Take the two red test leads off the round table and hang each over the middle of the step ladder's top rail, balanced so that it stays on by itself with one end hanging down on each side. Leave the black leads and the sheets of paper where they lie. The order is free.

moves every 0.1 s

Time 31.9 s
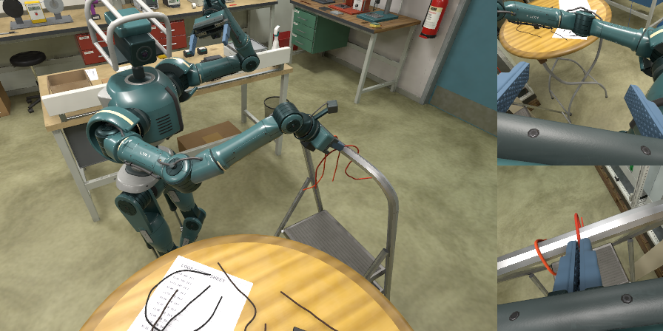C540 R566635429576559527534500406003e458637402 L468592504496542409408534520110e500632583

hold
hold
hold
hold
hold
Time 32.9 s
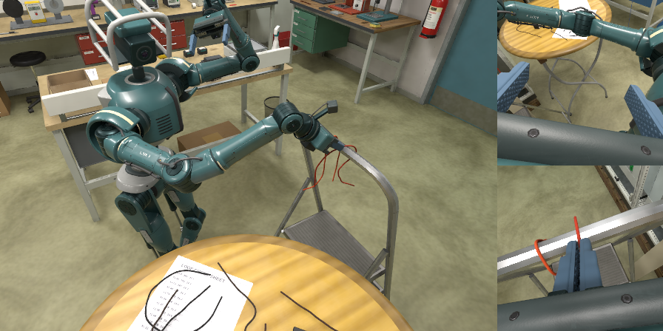C540 R566635429576559527534500406003e458637402 L468592504496542409408534520110e500632583

hold
hold
hold
hold
hold
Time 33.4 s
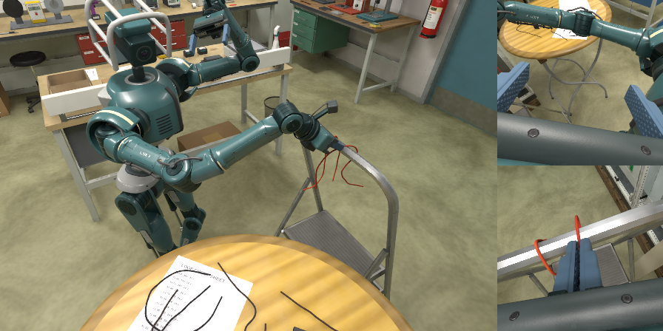C540 R566635429576559527534500406003e458637402 L468592504496542409408534520110e500632583

hold
hold
hold
hold
hold
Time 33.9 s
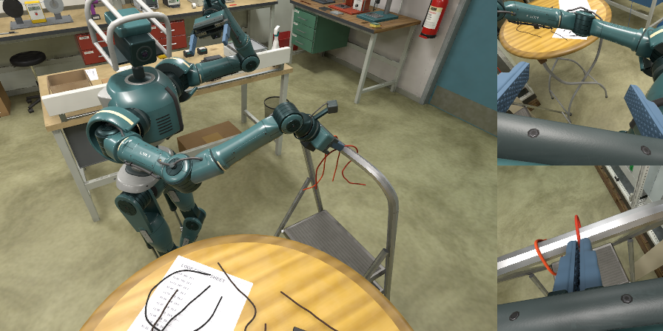C540 R566635429576559527534500406003e458637402 L468592504496542409408534520110e500632583

hold
hold
hold
hold
hold
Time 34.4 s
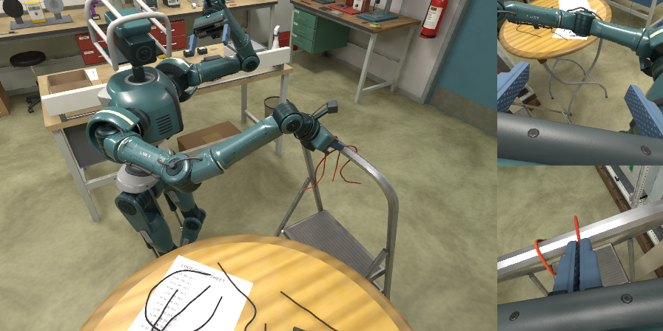C540 R566635429576559527534500406003e458637402 L468592504496542409408534520110e500632583

hold
hold
hold
hold
hold
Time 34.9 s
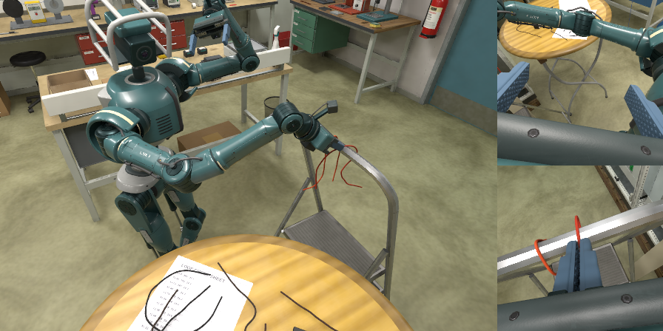C540 R566635429576559527534500406003e458637402 L468592504496542409408534520110e500632583

hold
hold
hold
hold
hold
